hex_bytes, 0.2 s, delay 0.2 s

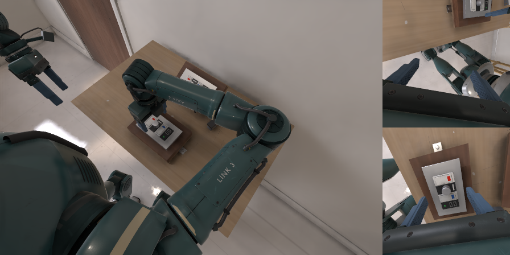R -114 539 294, 0 100 0, 62 0 78, 83. L -394 458 338, 38 87 -32, 39 -47 -80, 110. Base. Camera 647, 2 90 44, 100 -2 0

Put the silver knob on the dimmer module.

6F1800677800800800006800800800800800800000800800800
